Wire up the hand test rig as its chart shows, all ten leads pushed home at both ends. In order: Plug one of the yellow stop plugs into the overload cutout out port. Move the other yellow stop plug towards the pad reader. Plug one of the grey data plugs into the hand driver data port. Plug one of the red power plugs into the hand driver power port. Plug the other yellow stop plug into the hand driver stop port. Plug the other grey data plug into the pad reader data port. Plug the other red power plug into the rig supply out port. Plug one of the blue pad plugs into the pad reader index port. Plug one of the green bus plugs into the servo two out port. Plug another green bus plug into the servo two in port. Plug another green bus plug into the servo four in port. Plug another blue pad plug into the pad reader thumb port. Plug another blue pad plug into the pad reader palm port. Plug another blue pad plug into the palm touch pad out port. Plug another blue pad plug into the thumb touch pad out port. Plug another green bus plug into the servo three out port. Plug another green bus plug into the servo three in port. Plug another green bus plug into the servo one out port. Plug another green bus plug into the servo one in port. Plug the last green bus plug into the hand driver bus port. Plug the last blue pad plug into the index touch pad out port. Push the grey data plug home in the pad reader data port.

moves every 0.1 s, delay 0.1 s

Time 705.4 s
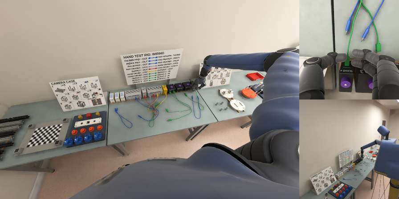C553 R631707444500600500402500479011t500483659i515516660m485517660e653565350 E488552

hold
hold
R499496496t500499500i500502500m500501500
R500492492t500497500i500504500m500503500
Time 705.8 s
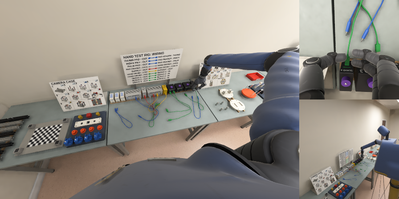C553 R631707444500600500402500479012t500482659i515516660m485517660e653565350 E488552

R498490486500502500500i500503500
R495491480500504500500e510496491
R488497476500507500500
R482504473500510500500
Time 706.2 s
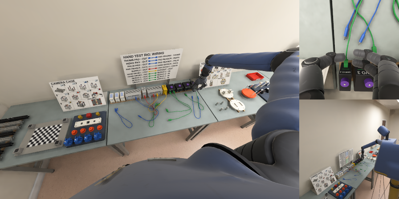C553 R630703438500600500402500482018t500479659i515519660m485520660e657562347 E488552

R479509472500511500500
R481513473500509501500
R488516480500505501500
R495518488e496509502
